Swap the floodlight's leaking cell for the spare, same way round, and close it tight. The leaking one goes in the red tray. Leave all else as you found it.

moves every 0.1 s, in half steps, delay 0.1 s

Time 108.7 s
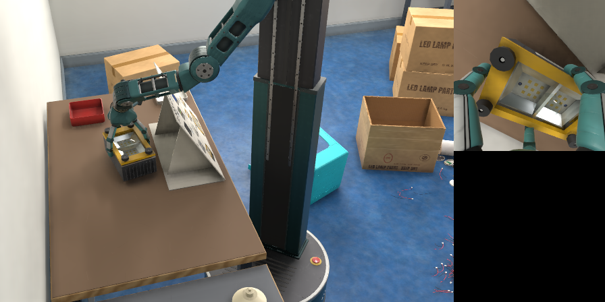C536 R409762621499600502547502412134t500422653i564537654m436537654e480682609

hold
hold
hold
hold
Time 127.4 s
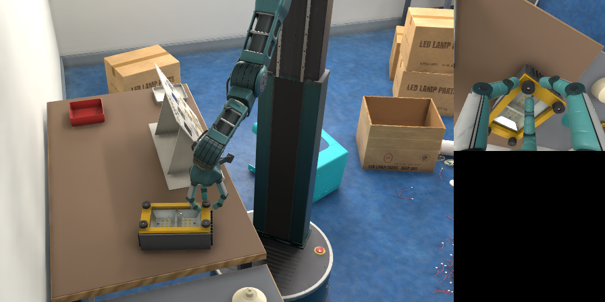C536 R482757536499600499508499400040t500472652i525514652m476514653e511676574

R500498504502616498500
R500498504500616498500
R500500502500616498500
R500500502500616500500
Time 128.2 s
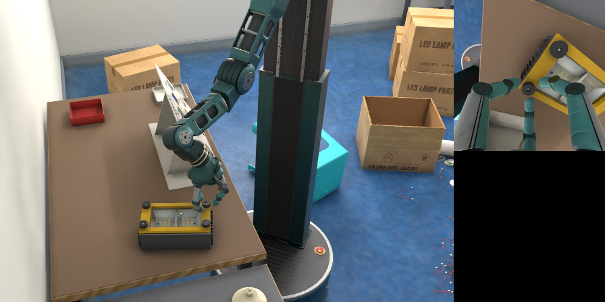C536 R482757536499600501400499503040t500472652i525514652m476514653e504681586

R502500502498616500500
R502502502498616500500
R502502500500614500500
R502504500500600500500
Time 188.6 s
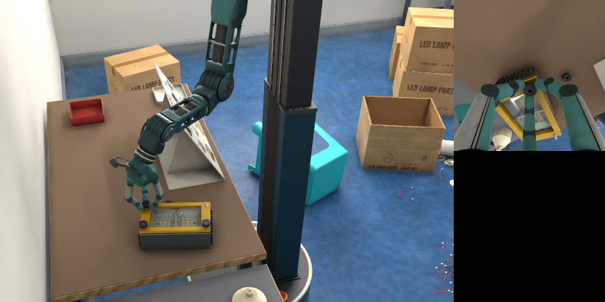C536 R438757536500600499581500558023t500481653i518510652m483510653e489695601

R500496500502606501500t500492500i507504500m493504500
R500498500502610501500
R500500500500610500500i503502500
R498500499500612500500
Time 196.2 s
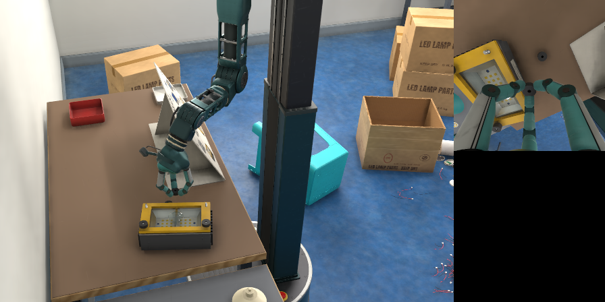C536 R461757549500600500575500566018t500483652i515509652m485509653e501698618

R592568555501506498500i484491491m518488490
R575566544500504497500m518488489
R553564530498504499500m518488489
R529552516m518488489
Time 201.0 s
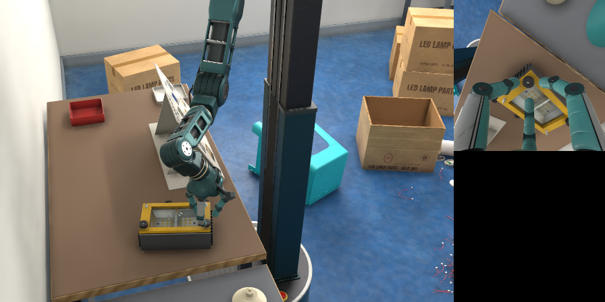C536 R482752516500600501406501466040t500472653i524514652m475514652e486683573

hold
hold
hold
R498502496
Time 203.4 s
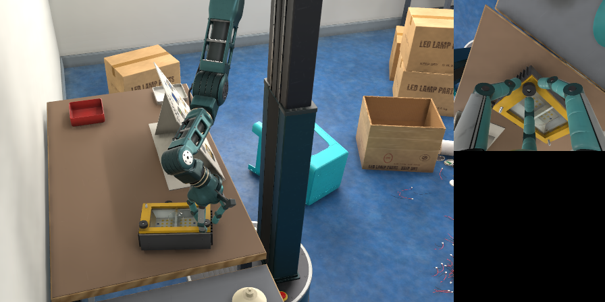C536 R483758517500600500406500466034t500476653i522513652m478513652e486682571

Rt500505500i496498500m504498500
Rt500505500i496498500m504498500
Rt500503500i496498500m504498500
Rt500500499i496498500m504498500
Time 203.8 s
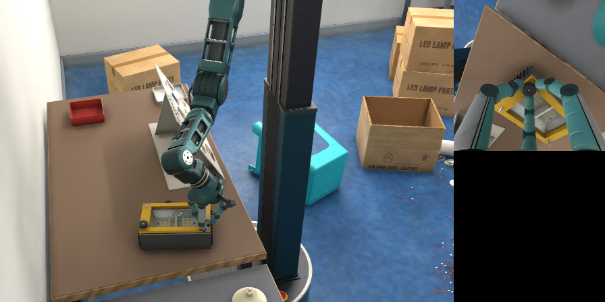C536 R483758517500600500406500466024t500481653i518510652m482510652e486682571

Ri499499500m499500500
R500500500t500514494i486492492m514492492
Rt500525487i473485481m527484481
Rt500532480i465480470m536479470
R500498500500490500500t500530481i466480471m535480471
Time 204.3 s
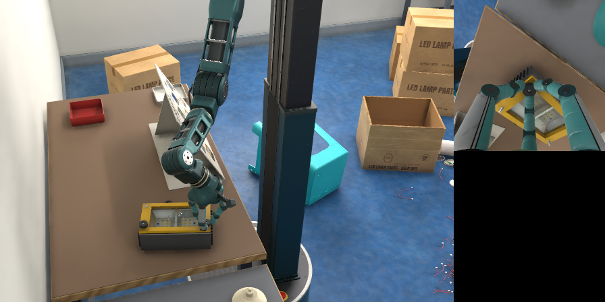C536 R483758517500600500406500466018t500483652i515509652m484509652e486682571

R500496500500472500500i466480472
R500496500500444500500m534480472
R498496499500414500500
R498496499500396500500
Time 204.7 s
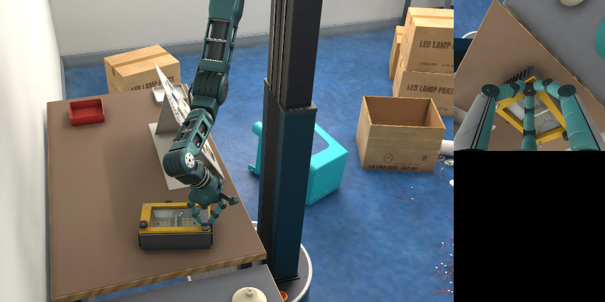C536 R483758517500600500415500448017t500484652i515508651m485509651e486680568

R498496499502390501500
R498496499502388501500
R498496499500388500500
R500496497500388500500
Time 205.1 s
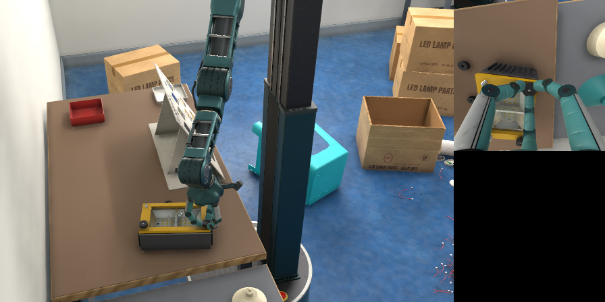C536 R483758517500600500476500403017t500483652i515508651m485509651e489672558

R501496498499388502500
R501496498499388502500
R501496498499390502500
R501496498499390502500
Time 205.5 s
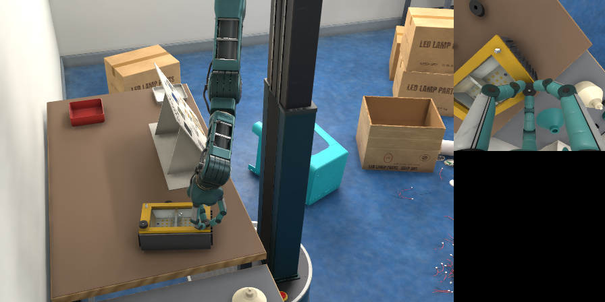C536 R483758517501600500553500415017t500484652i515508651m485509651e497678564

R501496498499388502500
R501496498500388500500
R501496498498388499500
R501496498498388499500
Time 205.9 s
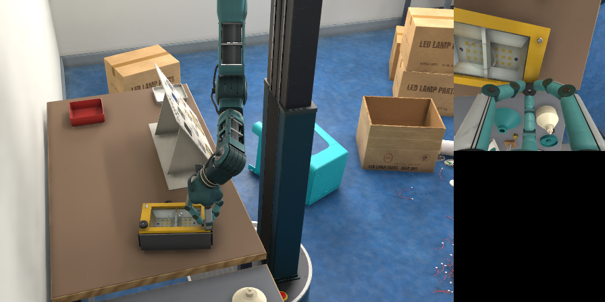C536 R483758517500600501598500479017t500484652i515508651m485509651e500687577

R503496500497388500500
R503496500497390500500
R502496501498390499500
R502498501500398500500
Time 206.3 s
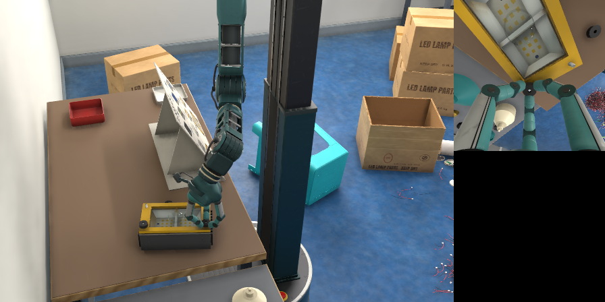C536 R482758517500600501583500556017t500484652i515509651m485509651e500694592

R502498501499414502500
R502498501497442500500
R500498500498474499500
hold
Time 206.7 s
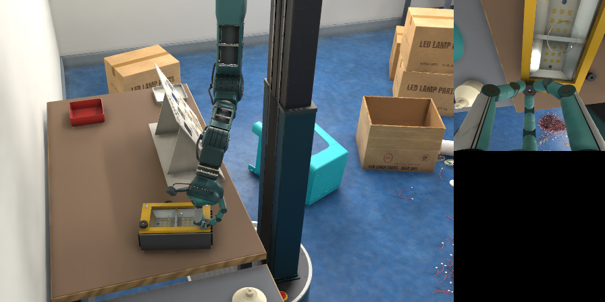C536 R482758517499600500535500594017t500484652i515509651m485509651e498696599

hold
R502498501500500500500
hold
Rt500516492i481488488m519489488
R502498501500502500500t500501500i499500500m501500500
R502498501500514500500t500499500i501500500m499500500
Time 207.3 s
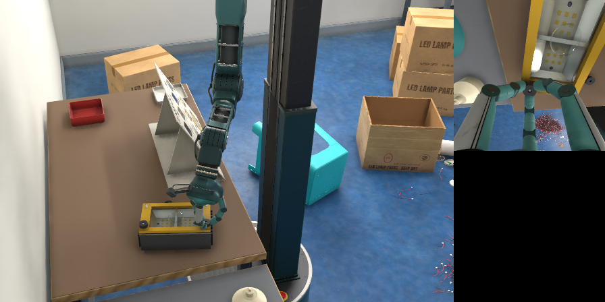C536 R482758517500600500533500594017t500484652i515509651m485509651e498696599

R502498501500532500500t500499500i501500500m499500500
R502498501501556498500t500499499i501500499m499501499
R500496500501584498500t500498499i501501499m498501499
R500496500502604501500t500492499i507504500m493504500
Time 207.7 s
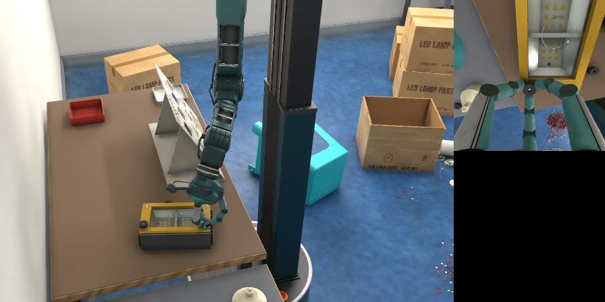C536 R483758517500600500553500585023t500480653i518510652m483510652e499695597

R500498500502612501500t500490500
R501498498500616500500t500494501m495503501
R498500499500616500500
R498500499502614501500
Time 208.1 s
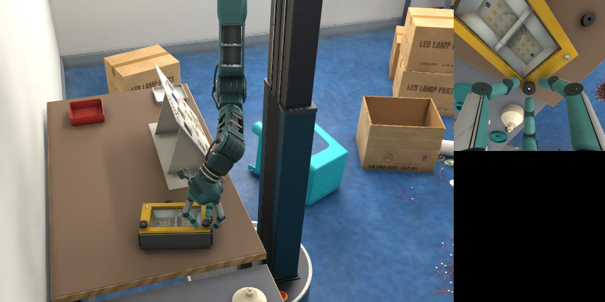C536 R483757517501600500597499523039t500471652i524514652m477513652e500692587

R500500500502614501500
R500498500503616500500
R500498500501616498500
R500498500501614498500
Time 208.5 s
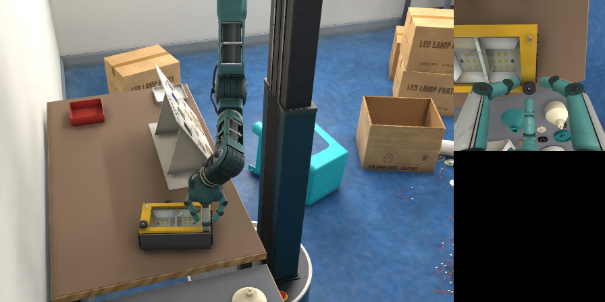C536 R483757517500600499583500444040t500472653i524514652m476514652e499684571

R499500502501614498500
R499500502501616498500
R499500502500616500500
R498498499500616500500
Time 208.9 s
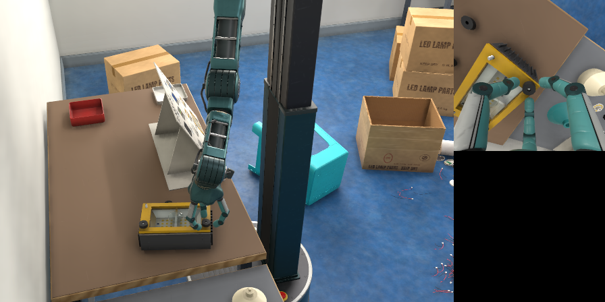C536 R483757517500600500514500401040t500472653i524514652m476514652e493674560

R498498499498614499500
R500500500498614499500
R499502502498616499500
R499500502498616499500
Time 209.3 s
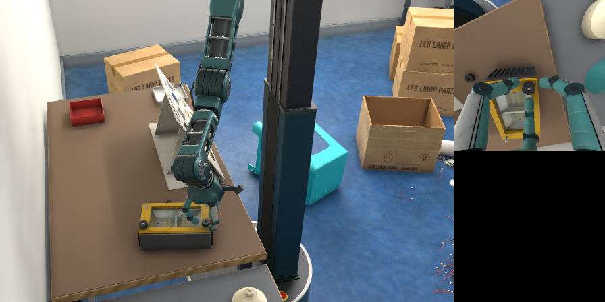C536 R483757516499600500437500422040t500472653i524514652m476514652e487676563

R499500502498614499500
R500500503498614499500
R500500500497616500500
R502500501499616502500
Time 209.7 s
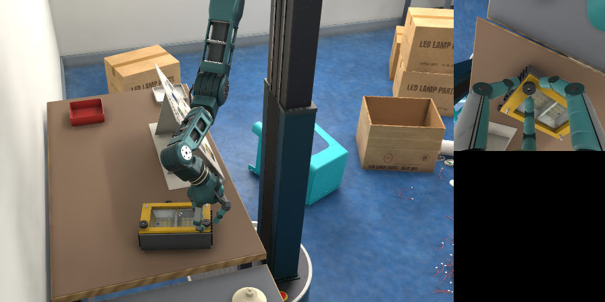C536 R483757517500600501400500494040t500472653i524514652m476514652e486685576

R500500503499614502500
R499502502497614500500
R500502500497614500500
R500502500499606502500
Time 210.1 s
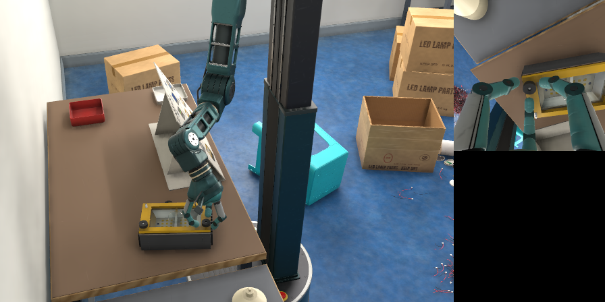C536 R483757517500600501429499570040t500472653i524514652m476514652e491693591

R500504500499588502500
R501506498499562502500
R501504498499532502500
hold
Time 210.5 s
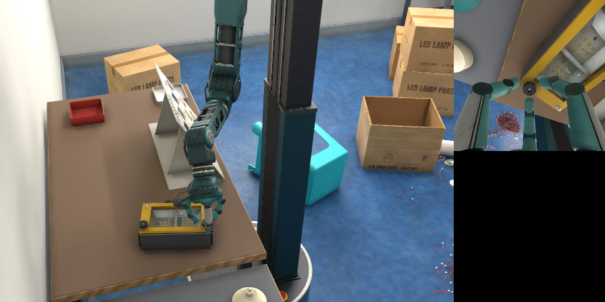C536 R483758517500600500485500599040t500472653i524514652m476514652e496695598

hold
hold
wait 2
R500500503
hold
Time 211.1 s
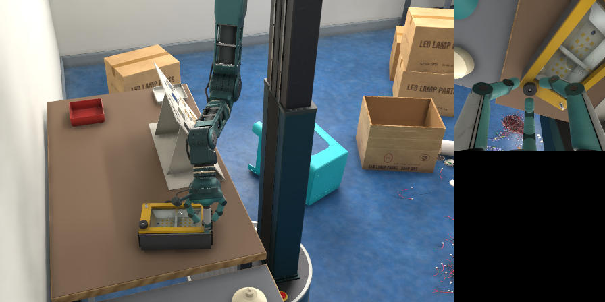C536 R483758516500600500489500599040t500472653i524514652m476514652e496695598

hold
hold
Rt500506499i496498500m504498500
R497500500t500506499
Rt500505500m504498500
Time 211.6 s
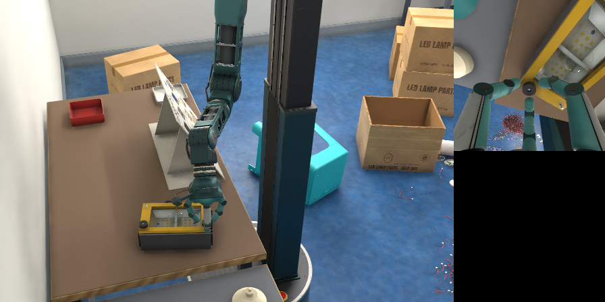C536 R483758517500600500489500599035t500475652i523513652m477513652e496695599

R499500502500496500500t500504500i496498500m504498500
R500500500500480500500t500504500i496498500m504498500
R500500500500458500500t500504500i496498500m504498500
R500498500501428498500t500499500i496498500m504498500
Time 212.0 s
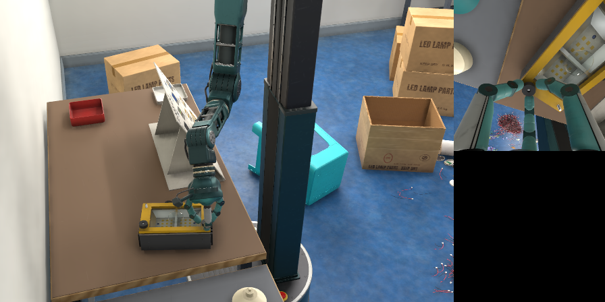C536 R482758517500600500479500598025t500480652i518511652m482510652e496695598

R499498502501402498500i496498500m504498500
R499498502500388500500i499499500m499500500
R498498499498384499500t500509497i492495496m507496496
R500500497501384498500t500516493i483490490m517490490
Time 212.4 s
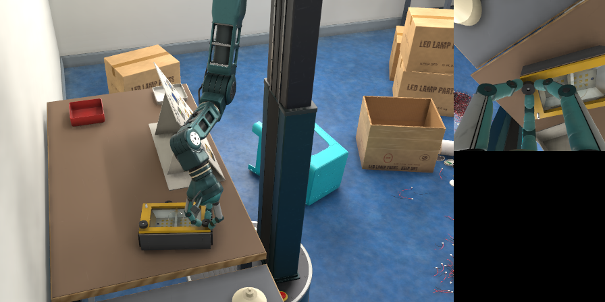C536 R482758517499600500421499561023t500478652i516509653m484509652e491693591

R500500497501384498500t500521490i477487484m523487485
R501498498500384500500i478487485
R500498500500384500500m521488486
R500498500502384501500
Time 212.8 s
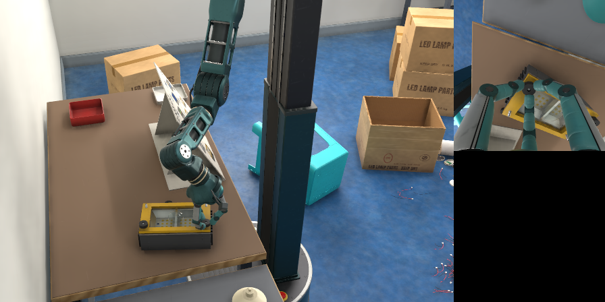C536 R482758517500600499402500482018t500481652i515509651m486508651e486686577

R500498500502386501500
R502498501501386498500
R502498501501384498500
R502498501502384501500
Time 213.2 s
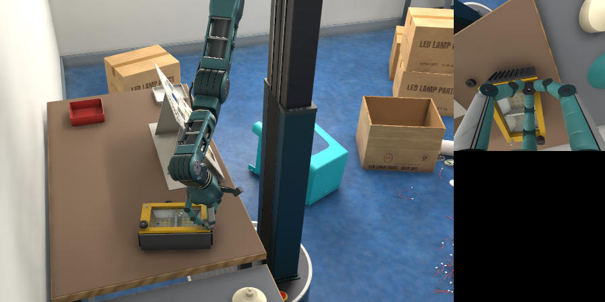C536 R482758517500600500447500415018t500481652i515509651m486508651e486676563

R502498501500384503500
R500498503500384500500
R500498503500386500500
R500500503499386502500
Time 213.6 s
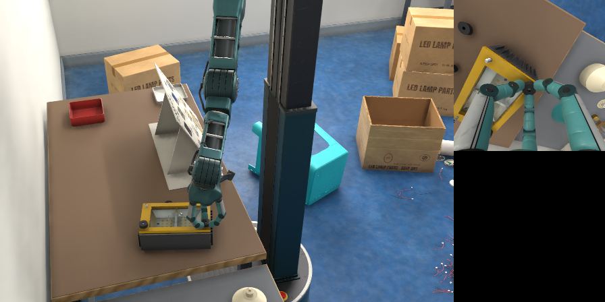C536 R482758516501600500527500404018t500482652i515509652m486508651e493674560

R500500503499384502500
R500498503499384502500
R499498504499384502500
R499500504497384500500
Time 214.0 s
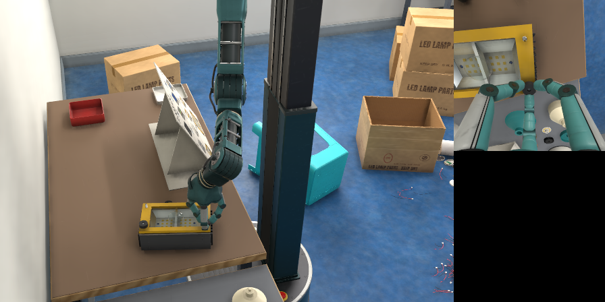C536 R483758516500600501589500455018t500482652i515509651m486508651e499683571

R497500503498384499500m522489486
R497500503498384499500i477488486m522489486
R497500503497384500500i477488486m522489486
R497500503497386500500i477488486m523489486
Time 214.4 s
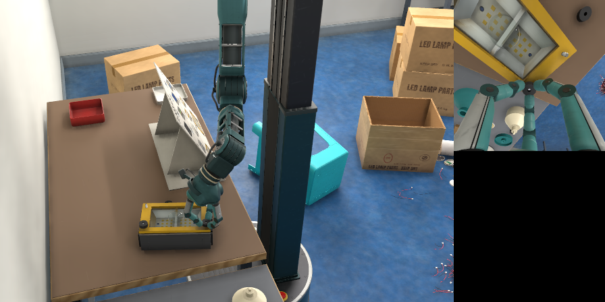C536 R483758517501600502593499536018t500482652i515509651m486508651e500691586

R497500503497390500500i477488486m523489486
R497500503497404497500i477488486m523489486
R496500502497424497500i477489486m523489486
R497502500496454499500i478489486m523489486
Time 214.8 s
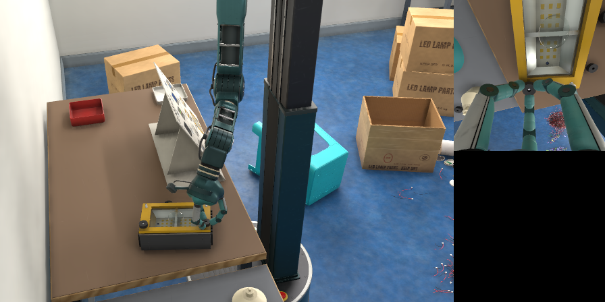C536 R483758517500600501545499589018t500482652i515509651m486508651e499695597

Ri477489486m523489486
R497500500i477489486m523489486
Ri477489486m523490486
Rt500515493i481491490m519491490
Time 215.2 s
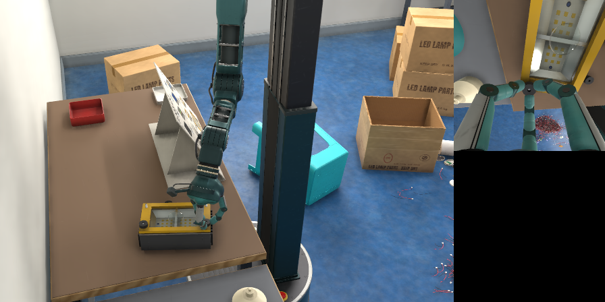C536 R483758517499600500532500595018t500482652i515509651m486508651e498696599

R497500500500502497500t500506498i493496497m508497497
R497500500500506497500t500499500i501500500m499500500
R497502500498522499500t500499500
R499500502498540499500t500498499i501501499m499500499
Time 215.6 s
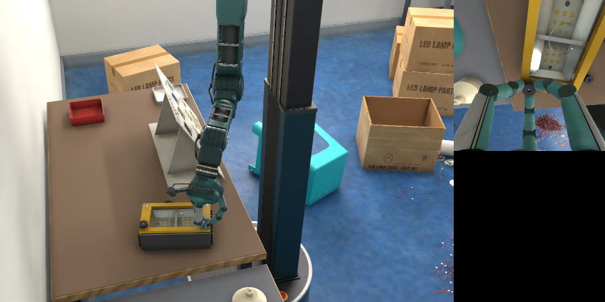C536 R482757517500600501535500594021t500480652i516509652m483510652e498695598

R500498500500568500500t500498500i502501500m499500500
R501496498500594500500t500495500i505503501m496502500
R501494496500610500500t500492500i507504501m493504500
R500496497499614502500t500495500m493504500
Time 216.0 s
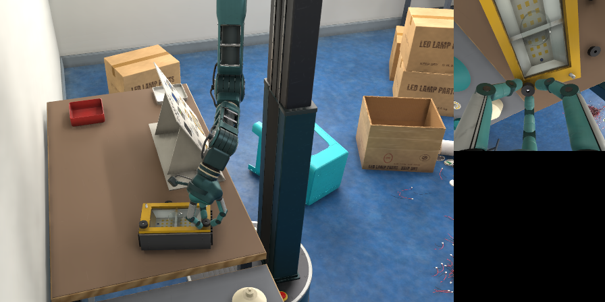C536 R482757517500600501578499562029t500476652i519511652m480511652e499695595

R500498497499614502500i504502500m496502500
R501500498500614500500
R501498498501616498500
R501498498503616500500
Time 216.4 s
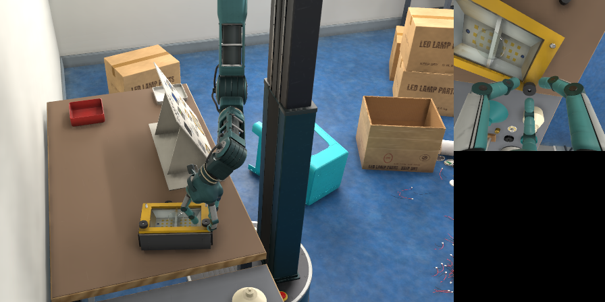C536 R482757517500600499599500485039t500472652i524514652m475514652e500690582

R498500499503616500500
R498500499500614500500
R500500500500614500500
R500498500501614498500
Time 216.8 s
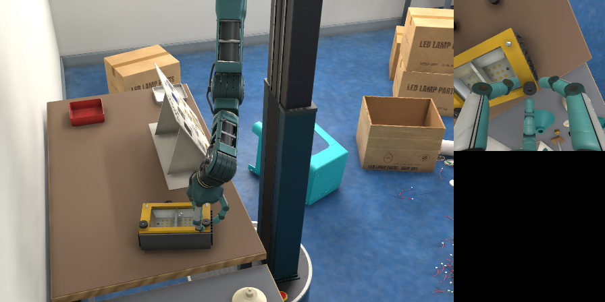C536 R483757517499600499555500416039t500472652i524514652m475514652e498680567

R500498500501616498500
R497498500498616499500
R497500500498614499500
R499500502500614497500
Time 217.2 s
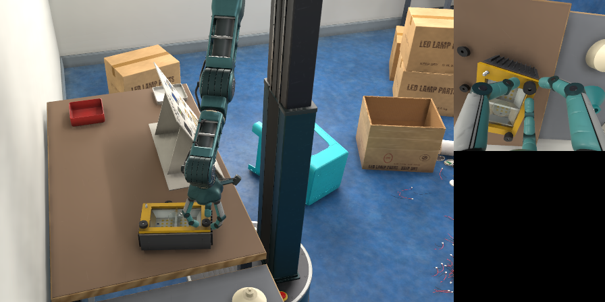C536 R482757517499600500475500403039t500472652i524514652m475514652e491673559

R500500500500614497500
R500500500498616499500
R499500502500616500500
R499502502500614500500
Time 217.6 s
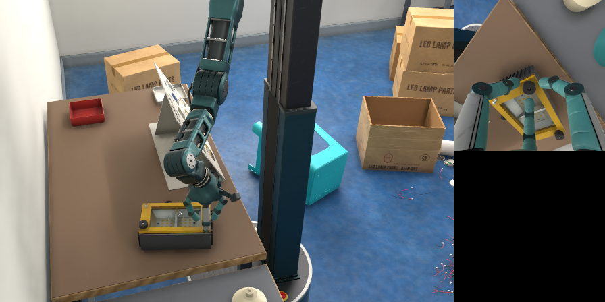C536 R482757517500600501412500453039t500472652i524514652m475514652e486679567

R500502500497614500500
R502500501497616500500
R500500503497616500500
R499500502500616500500
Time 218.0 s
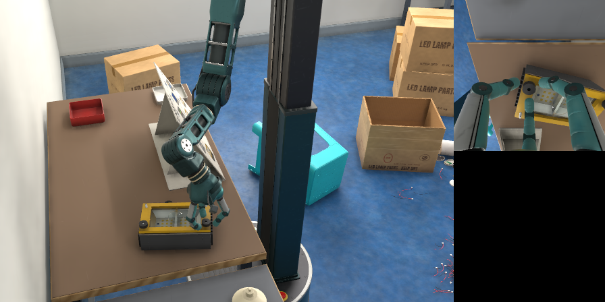C536 R482757517500600501406500534039t500472652i524514652m475514652e488689582

R499500502500614500500
R500500500499612502500
R502504501497600503500
R501506498497580503500
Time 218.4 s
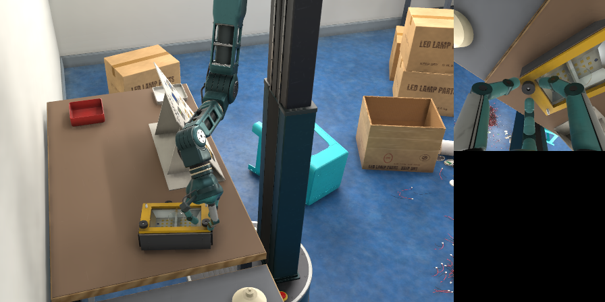C536 R482757517501600501460499592039t500472652i524514652m475514652e493694595

R501506498499548502500
R500502500499520502500
hold
R500500500500500500500
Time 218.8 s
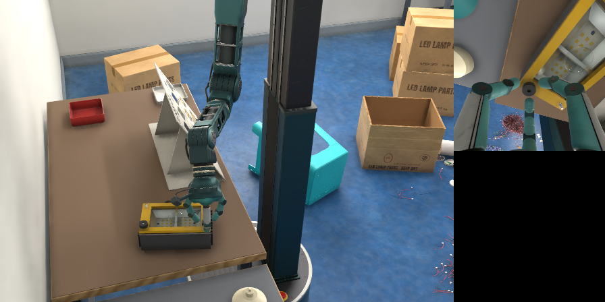C536 R482758517500600500489500599039t500472652i524514652m475514652e496695598

Ri499500500
Rt500504500i496498500m503498500
hold
Rt500504500i496498500m503498500
Rt500504500i496498500m503498500
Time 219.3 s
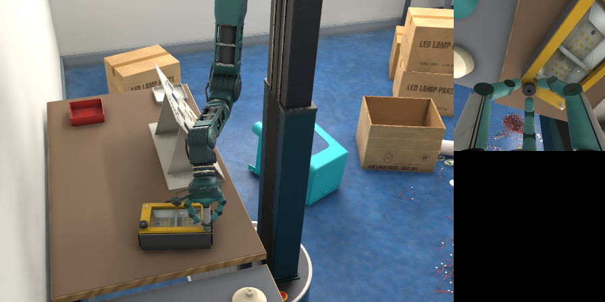C536 R483758517500600500489500599034t500475652i521512652m477513652e496695598

Rt500504500i496498500m503498500
Rt500504500i496498500m503498500
Rt500504500i496498500m503498500
Rt500502500i496498500m503498500
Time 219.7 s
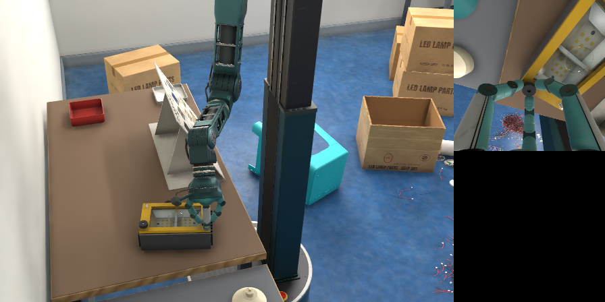C536 R482758517500600500489500599025t500480652i517510652m481511652e496695598

Rt500499500i501500500m503498500
R500500500500498500500m504498501
R500500500500484500500t500506498i492495496m506497497
R499500502500464500500t500513495i483490492m513492492
